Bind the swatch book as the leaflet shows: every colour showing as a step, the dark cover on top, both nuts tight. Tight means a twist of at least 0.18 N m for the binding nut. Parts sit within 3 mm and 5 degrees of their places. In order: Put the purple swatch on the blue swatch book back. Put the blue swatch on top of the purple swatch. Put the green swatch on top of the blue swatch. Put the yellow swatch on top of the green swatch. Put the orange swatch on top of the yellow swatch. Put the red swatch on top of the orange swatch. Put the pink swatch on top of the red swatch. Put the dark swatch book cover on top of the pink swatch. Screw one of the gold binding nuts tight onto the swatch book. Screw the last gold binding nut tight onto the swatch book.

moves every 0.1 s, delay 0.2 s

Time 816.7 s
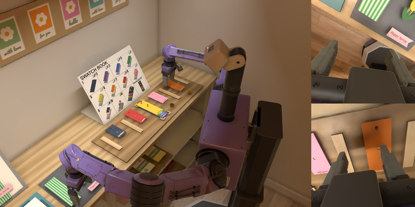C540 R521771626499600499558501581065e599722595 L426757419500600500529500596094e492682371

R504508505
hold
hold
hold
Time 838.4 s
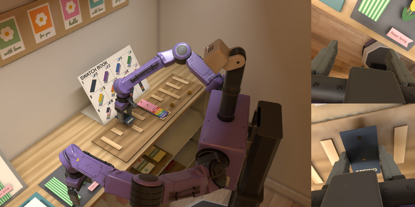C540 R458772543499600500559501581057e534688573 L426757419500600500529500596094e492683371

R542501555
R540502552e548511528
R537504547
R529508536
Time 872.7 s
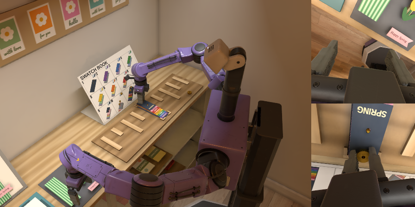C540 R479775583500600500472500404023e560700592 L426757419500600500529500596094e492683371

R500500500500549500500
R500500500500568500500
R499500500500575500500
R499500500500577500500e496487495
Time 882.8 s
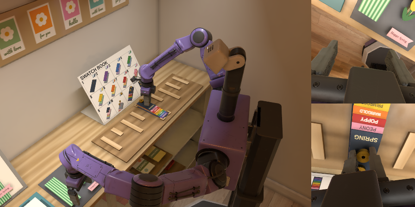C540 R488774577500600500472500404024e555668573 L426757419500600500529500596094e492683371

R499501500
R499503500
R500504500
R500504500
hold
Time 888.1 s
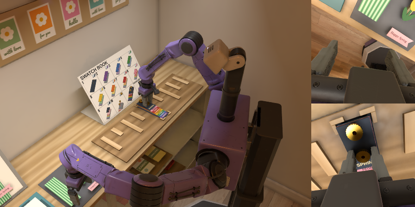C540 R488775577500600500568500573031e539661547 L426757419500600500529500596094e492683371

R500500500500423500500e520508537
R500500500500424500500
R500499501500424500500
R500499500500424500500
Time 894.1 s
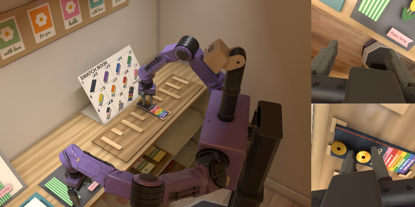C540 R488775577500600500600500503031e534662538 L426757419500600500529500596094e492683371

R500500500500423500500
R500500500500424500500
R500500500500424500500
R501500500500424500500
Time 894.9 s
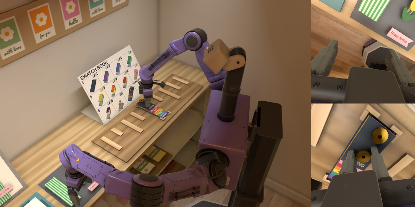C540 R488775577500600500474500597031e546662559 L426757419500600500529500596094e492683371

R500500500500423500500
R500500500500423500500
R500500500500424500500
R500500500500424501500e518526531
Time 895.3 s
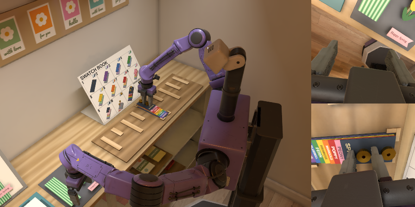C540 R488775577500600500408501540031e552667570 L426757419500600500529500596094e492683371

R500500500500424501500
R500500500500424500500
R500500500500424500500
R500500500500428500500
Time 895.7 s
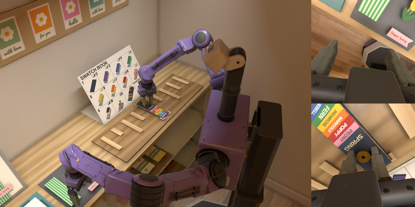C540 R488775577500600500412500453031e558675581 L426757419500600500529500596094e492683371

R500500500500448500500
R500500500500472500469
hold
R500500500
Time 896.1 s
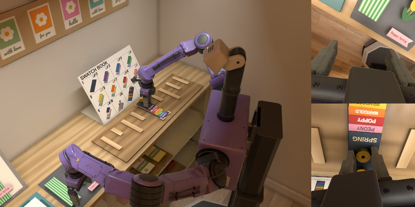C540 R488775577501600500468500405031e562682587 L426757419500600500529500596094e492683371

hold
R500500500500505500500
R500500500500525500500e499495497
R500500500500549500500
R500500500500568500500
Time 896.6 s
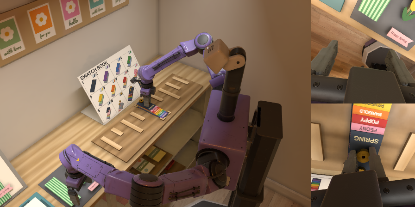C540 R488775577501600500471500404024e562683587 L426757419500600500529500596094e492683371

R501500500500575500500
R501500500500577500500
R500500500500577500500
R500500500500577500500e484477473
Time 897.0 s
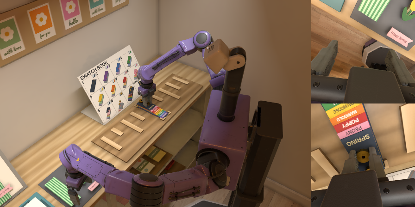C540 R488775577501600500426500433024e560677583 L426757419500600500529500596094e492683371

R500500500500576500500
R500500500500576499500
R500500500501576499500
R500500500501577499500
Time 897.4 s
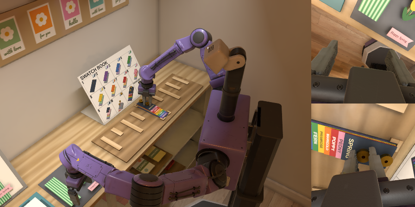C540 R488775577500600499401500517024e555669574 L426757419500600500529500596094e492683371

R500500500500577499500
R500500500500577500500
R500501500500576500500
R500501500500576500500
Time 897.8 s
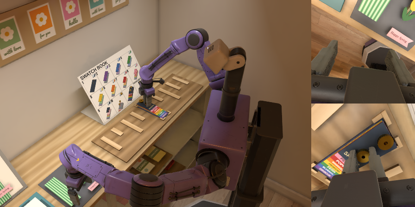C540 R488775577500600499462501593024e548663562 L426757419500600500529500596094e492683371

R500500500500576499500
R500501500500576499500
R500501500500576499500
R500501500501576500500
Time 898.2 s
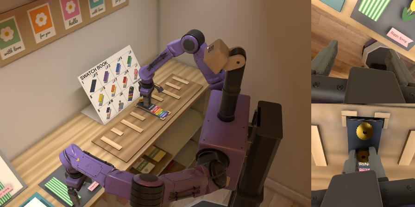C540 R488775577499600500549501587024e541661551 L426757419500600500529500596094e492683371

R500501500501577500500
R500501501501577500500
R500500501500577500500
R500500501500576499500
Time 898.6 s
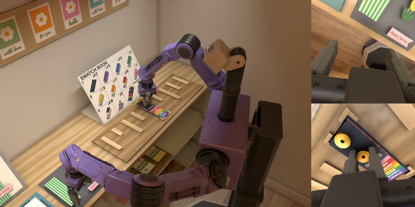C540 R488775577500600500599500516023e535662540 L426757419500600500529500596094e492683371

R500500501500572499500
R500500500500551499500
R500500500500527500500
R500500500500509500500
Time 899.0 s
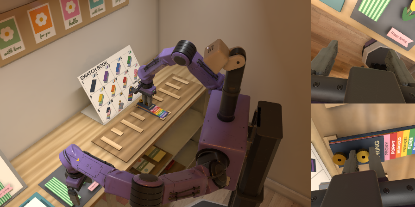C540 R488775577500600500575500434023e530665531 L426757419500600500529500596094e492683371

hold
R500500500
hold
R500500500500500500514
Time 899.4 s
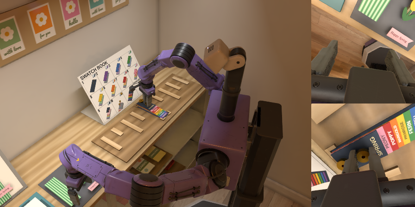C540 R488775577500600500557500418023e529666529 L426757419500600500529500596094e492683371

R500500500500500500508
hold
hold
R500500500500486500500
R501500500500462500500
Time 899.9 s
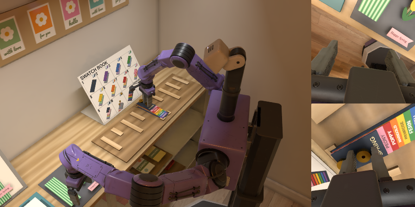C540 R488775577500600500556500417031e529666528 L426757419500600500529500596094e492683371

R501500500500440500500
R501500500500428500500
R500500500500425500500
R500500500500424500500
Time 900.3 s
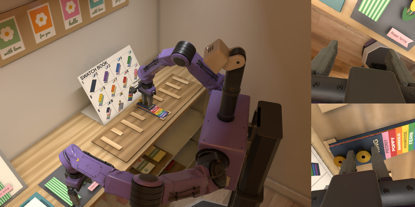C540 R488775577500600500581500441031e531664532 L426757419500600500529500596094e492683371

R500500499500423500500
R500500499500423500500
R500500500500423500500
R500500500500424500500
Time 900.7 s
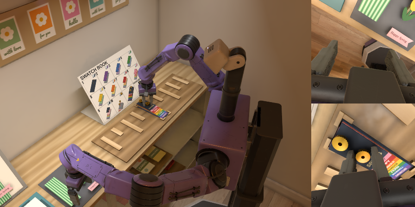C540 R488776577500600500597500526031e536661541 L426757419500600500529500596094e492683371

R500500500500424500500
R500500500500424500500
R500500500500424500500
R500500500500424500500
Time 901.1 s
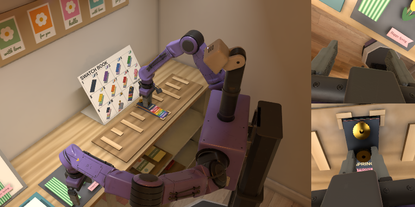C540 R488776577500600500540500592031e542661552 L426757419500600500529500596094e492683371

R500499500500424500500
R500499501500423500500
R500499501500423500500e521518537
R500500500500424500500
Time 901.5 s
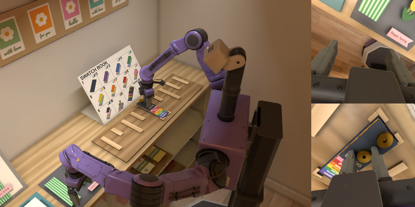C540 R488776577500600500464500593031e548663563 L426757419500600500529500596094e492683371

R500501500500424500500
R500501500500424500500
R500501500500424500500
R500500500500424501500
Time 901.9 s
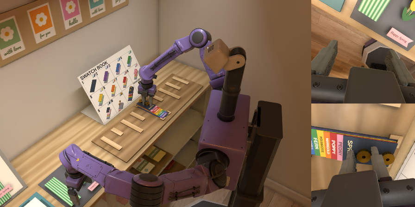C540 R488776577500600499402500518031e555670575 L426757419500600500529500596094e492683371

R500500500500424500500e515527524
R501500500500423500500
R500500500500437500500
R500500501500461500500
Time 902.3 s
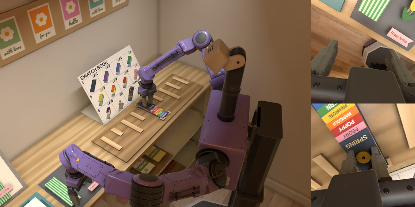C540 R488776577501600500417500444031e560678583 L426757419500600500529500596094e492683371

R500500500500483500469
hold
hold
hold
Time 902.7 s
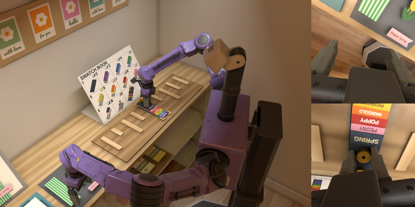C540 R488776577501600500470501405030e562684587 L426757419500600500529500596094e492683371

R500500500499514500500
R500500500500538500500
R500500500500560500500
R500500500500572500500e490477482
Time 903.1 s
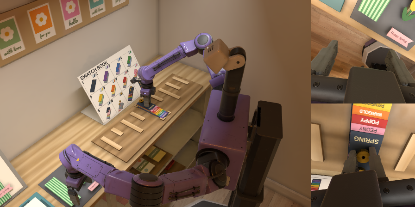C540 R488776577501600500470500405024e562684587 L426757419500600500529500596094e492683371

R500500500500576500500
R500500500500577500500
R500499500500577500500
R500499500501577500500e484476472
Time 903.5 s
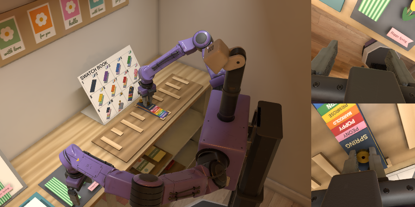C540 R488776577501600499419500442024e559677582 L426757419500600500529500596094e492683371

R500499500501576499500
R500499500501576499500
R500500500500576500500
R501499500500577500500
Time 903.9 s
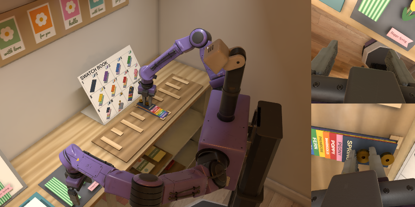C540 R488776577500600499408500538024e554668573 L426757419500600500529500596094e492683371

R501499500500577500500
R501500500500577499500
R501500500500576499500
R500500500500576500500
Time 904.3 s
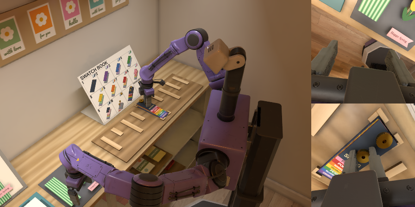C540 R488776577499600499462500593024e547663561 L426757419500600500529500596094e492683371

R500500500500576500500
R501500500500576500500
R501500500500576499500
R501500500500576499500
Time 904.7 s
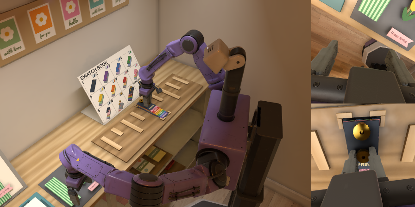C540 R488776577499600500558501581024e540661550 L426757419500600500529500596094e492683371

R501500500500577499500
R501500500501577499500
R501500500501577499500
R501500500501576499500
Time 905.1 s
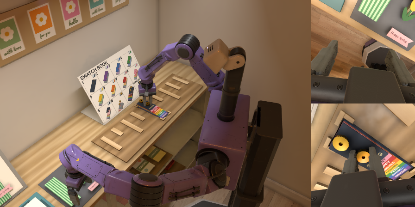C540 R488776577500600500599500517024e535662539 L426757419500600500529500596094e492683371

R500500500500563500500
R500500500500539500500
hold
hold
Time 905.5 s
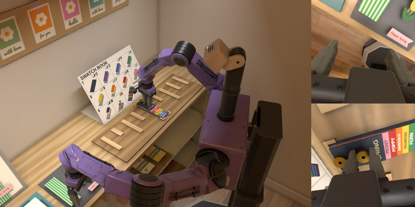C540 R488776577500600500568500427024e530665530 L426757419500600500529500596094e492683371

hold
hold
R500500500500500500515
R500500500500500500507
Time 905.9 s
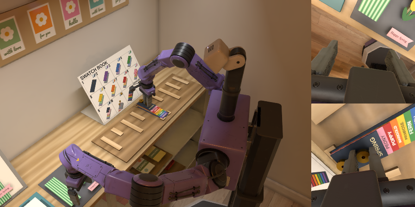C540 R488776577500600500557500418024e529665529 L426757419500600500529500596094e492683371

hold
hold
hold
hold
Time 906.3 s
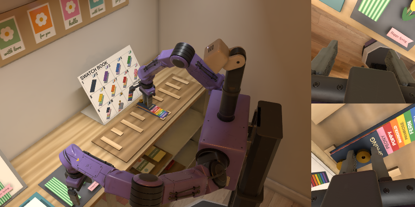C540 R488776577500600500557500418031e529665529 L426757419500600500529500596094e492683371

R500500500500486500500
R500500500500463500500
R500500500500440500500
R500500500500428500500
R500500500500424500500
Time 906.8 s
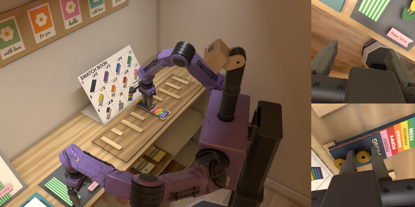C540 R488776577500600500568500427031e530665530 L426757419500600500529500596094e492683371

R500499500500424500500
R500499500500424500500
R500500500500424500500
R500500500499423500500
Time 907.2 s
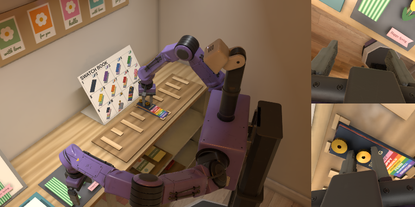C540 R488776577500600500600500504031e534662539 L426757419500600500529500596094e492683371

R500500500499423500500
R500500500500423500500
R500500500500424500500
R501500500500424500500
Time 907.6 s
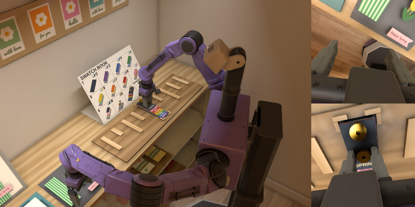C540 R488776577500600500550500587031e540661550 L426757419500600500529500596094e492683371

R501500500500424500500
R500500500500424500500
R500500500500424500500
R500500500500424500500
